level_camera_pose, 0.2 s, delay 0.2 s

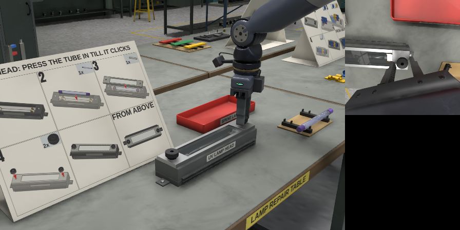R 184 394 967, 0 100 0, 40 0 91, 39. Base. Camera 1316, 0 37 93, 100 0 0
R546598492500600500540500591039 B500500500

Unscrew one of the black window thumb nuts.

R546598492500600500541500591000
